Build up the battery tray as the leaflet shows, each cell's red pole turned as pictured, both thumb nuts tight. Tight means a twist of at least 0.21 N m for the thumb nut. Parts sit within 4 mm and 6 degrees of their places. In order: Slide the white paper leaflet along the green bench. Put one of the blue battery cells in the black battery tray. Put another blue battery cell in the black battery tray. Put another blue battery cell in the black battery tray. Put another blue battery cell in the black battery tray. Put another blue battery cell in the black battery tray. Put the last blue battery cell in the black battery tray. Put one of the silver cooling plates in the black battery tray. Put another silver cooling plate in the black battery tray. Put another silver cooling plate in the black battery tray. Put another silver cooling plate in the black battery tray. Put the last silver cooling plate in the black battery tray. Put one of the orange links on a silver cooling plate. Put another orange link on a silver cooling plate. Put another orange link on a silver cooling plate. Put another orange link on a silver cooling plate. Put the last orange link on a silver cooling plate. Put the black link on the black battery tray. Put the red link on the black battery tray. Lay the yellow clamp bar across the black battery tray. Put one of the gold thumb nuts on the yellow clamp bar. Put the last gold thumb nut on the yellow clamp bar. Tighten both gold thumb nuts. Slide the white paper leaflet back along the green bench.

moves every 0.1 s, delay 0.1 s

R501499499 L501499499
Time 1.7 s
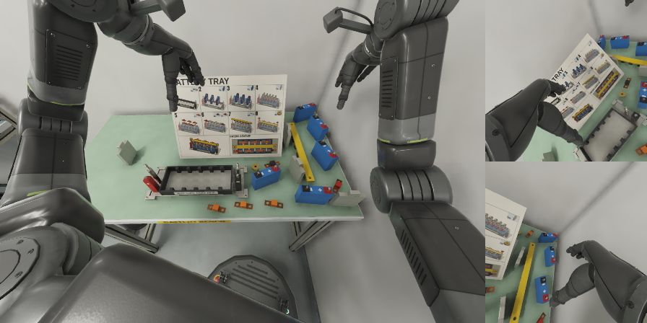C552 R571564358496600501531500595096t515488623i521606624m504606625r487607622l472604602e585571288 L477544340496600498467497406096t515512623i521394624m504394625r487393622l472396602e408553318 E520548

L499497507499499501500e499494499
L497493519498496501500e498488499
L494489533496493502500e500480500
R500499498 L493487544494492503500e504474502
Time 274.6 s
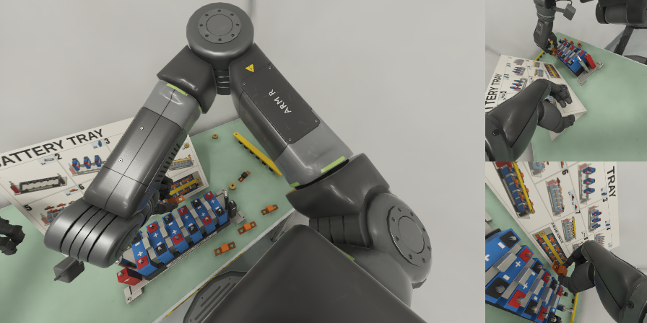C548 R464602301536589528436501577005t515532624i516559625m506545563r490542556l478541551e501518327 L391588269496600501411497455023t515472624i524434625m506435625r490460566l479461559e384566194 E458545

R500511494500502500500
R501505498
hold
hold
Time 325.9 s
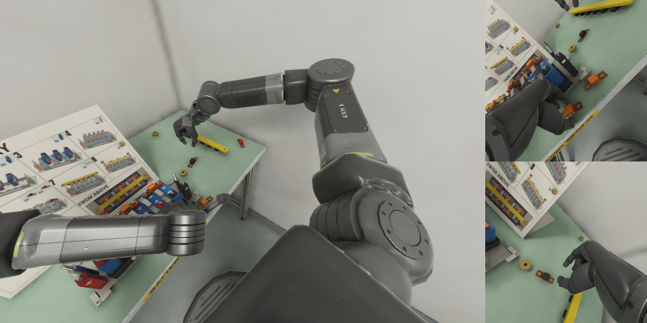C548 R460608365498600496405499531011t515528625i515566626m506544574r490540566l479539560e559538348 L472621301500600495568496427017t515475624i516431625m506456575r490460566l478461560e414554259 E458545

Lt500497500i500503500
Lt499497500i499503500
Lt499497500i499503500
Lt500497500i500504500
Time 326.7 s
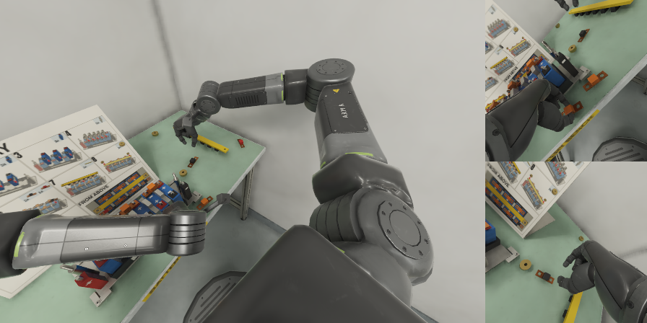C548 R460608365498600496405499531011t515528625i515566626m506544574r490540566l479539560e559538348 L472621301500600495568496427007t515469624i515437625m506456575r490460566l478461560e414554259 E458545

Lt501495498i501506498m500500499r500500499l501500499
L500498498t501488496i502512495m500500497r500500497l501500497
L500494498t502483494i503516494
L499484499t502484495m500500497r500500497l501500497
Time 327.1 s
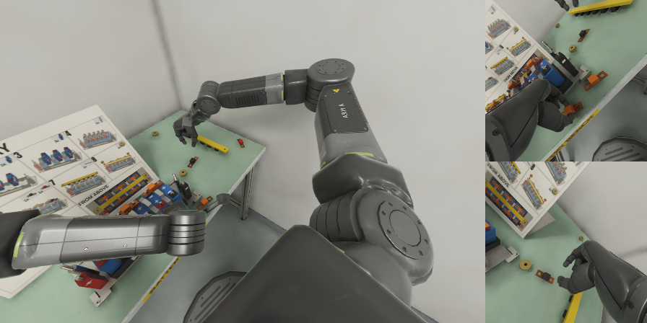C548 R460608365498600496405499531011t515528625i515566626m506544574r490540566l479539560e559538348 L472621301500600495568496427005t515468624i516440625m506456573r490460564l479461558e414554259 E458545

L498473499i502514495m500500497r500500497l501500497
L494463496500498500500m500500497r500500497e493477494
L488460492500497500500m500500497r500500497l500500498e490474490
L477463488500495500500m500500497r500500497l500500498
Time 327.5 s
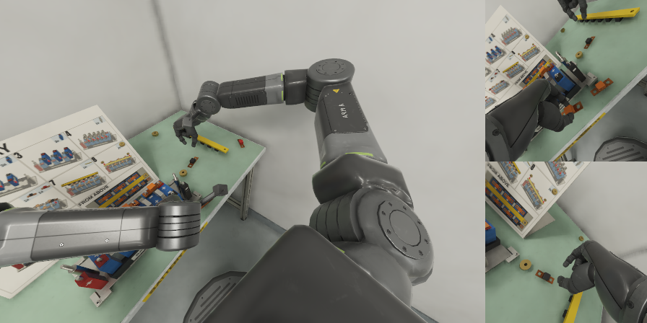C548 R460608365498600496405499531011t515528625i515566626m506544574r490540566l479539560e559538348 L470609300500600495570496428005t515467624i516440625m506456569r490460561l479461555e412548257 E458545

L468468483500493500500
L460473480500491500500m500500497r500499498l500499498
L458479479500490500500e473484465
L459483479500490500500m500500497e478476464
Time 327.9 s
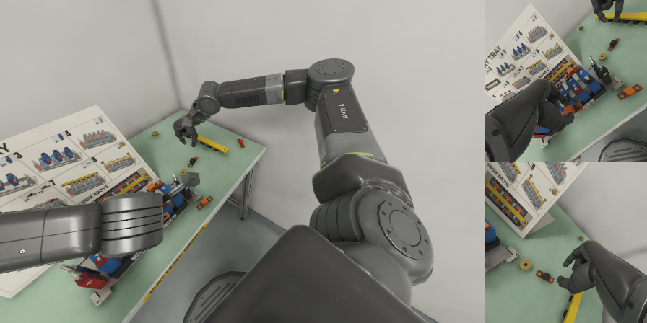C548 R460608365498600496405499531011t515528625i515566626m506544574r490540566l479539560e559538348 L456597294501600496577497436005t515467624i516440625m506456566r491460558l479460553e403540247 E458545

L464488481500491500500r499499499l500499499e483478467
L472498486500493500500e487491475
L482507491499496500500m500499499l500499499
L491507496m500499499r500499499l500499499
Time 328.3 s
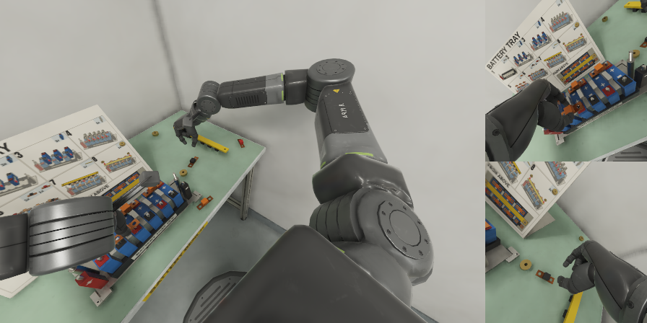C548 R460608365498600496405499531011t515528625i515566626m506544574r490540566l479539560e559538348 L442594288502600496584496446005t515467624i516440625m506456564r490459557l478459551e394533234 E458545

L497504498
L500501499
Lr500498499
hold
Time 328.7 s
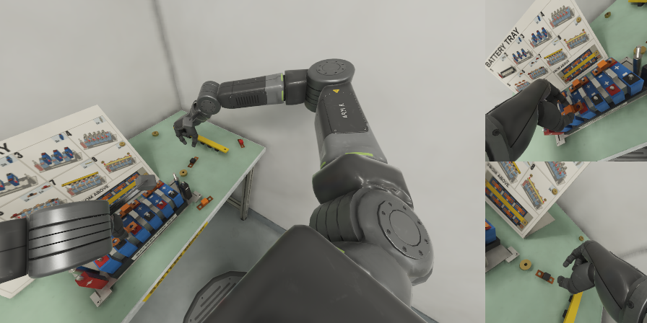C548 R460608365498600496405500531011t515528625i515566626m506544574r490540566l479539560e559538348 L441596287502600495584496446005t515467624i516440625m506455563r490458556l478458551e393534232 E458545

hold
L500500499500499501500
L501500500500499502500
L500501500
hold
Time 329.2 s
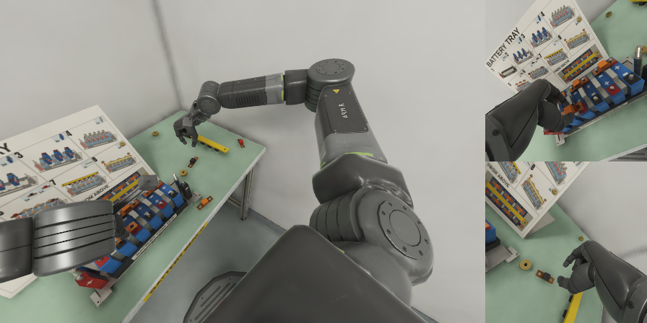C548 R460608365498600496405499531011t515528625i515566626m506544574r490540566l479540560e559538348 L441596288500600495585497447005t515467624i516440625m506455563r490457555l478458551e394534233 E458545

L499501498
L500501498
L500502498
L501502499
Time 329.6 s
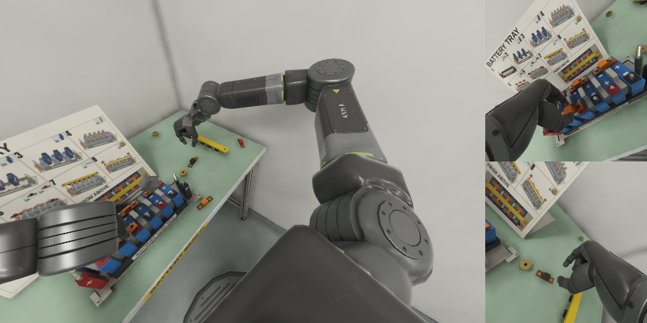C548 R460608365498600496405499531011t515528625i515566626m506544574r490540566l479539560e559538348 L441597288500600495585497447005t515467624i516440625m506455563r490457555l478458551e394535234 E458545

L500503499
L500503500
hold
L500500499
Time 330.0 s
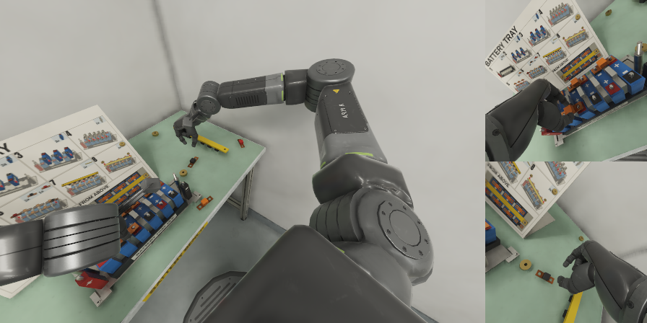C548 R460608365498600496405499531011t515528625i515566626m506544574r490540566l479539560e559538348 L441599288500600495585498447005t515467624i516440625m506455563r490457555l478458551e394536234 E458545

hold
hold
L500501499
L500502499
L500503498
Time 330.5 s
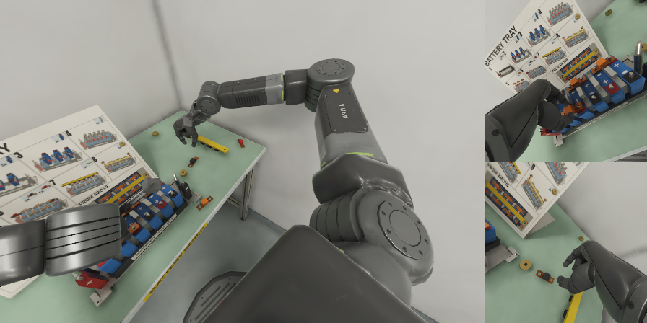C548 R460608365498600496405499531011t515528625i515566626m506544574r490540566l479539560e559538348 L441599288500600495585498447005t515467624i516440625m506455563r490457555l478458551e394536234 E458545

L499503498
hold
R499499499 L499502499t501488496i501509497
L500502498500500500500t500496499i500503499
